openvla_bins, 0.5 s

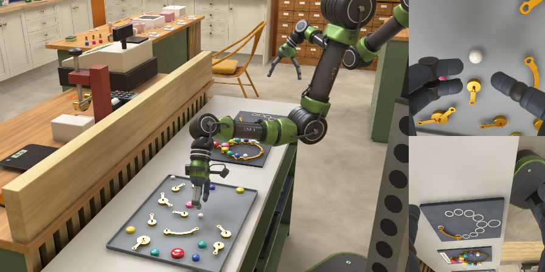R 391 -296 2173, -8 98 17, 95 13 -30, 126, tips 0 -75 146, 12 74 147, -12 74 147. L -13 207 1340, 1 91 41, -19 41 -89, 27, tips 0 23 130, 12 -22 131, -12 -21 130. Base. Camera 1608, 0 -91 -41

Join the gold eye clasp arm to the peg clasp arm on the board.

128 128 128 128 128 128 255 128 128 128 128 128 128 128 128 128 98 162 92 129 95 113 54 128 128 128 128 128 128 128 128 128 128 128 128
